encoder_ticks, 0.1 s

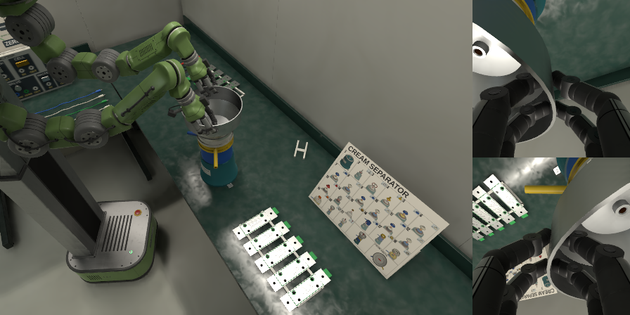R joints -12 22 50 53 130 127 55, 681 -95 1169, 41 0 -91, 0 100 0, 0, tips 19 -4 147, 18 8 146, -18 6 146, -18 -6 146. L joints -9 18 63 41 136 120 57, 684 121 1167, 40 0 -91, 0 100 0, 0, tips 19 5 146, 18 -7 147, -18 -7 146, -18 6 146. Torso joints 841. Base. Camera 749 -853 1919, 1 64 -77, 100 -5 -2
1915,2300,2616,2655,3528,3493,2672,0,19,-4,147,18,8,146,-18,6,146,-18,-6,146,1949,2249,2759,2511,3592,3410,2692,0,19,5,146,18,-7,147,-18,-7,146,-18,6,146,841,0,0,2048

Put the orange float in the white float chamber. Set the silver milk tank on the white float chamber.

1914,2296,2618,2657,3526,3495,2672,0,19,19,132,18,-25,125,-18,-26,125,-18,24,127,1948,2243,2762,2514,3590,3411,2692,0,19,-20,132,18,28,124,-18,25,125,-18,-27,122,841,0,0,2048
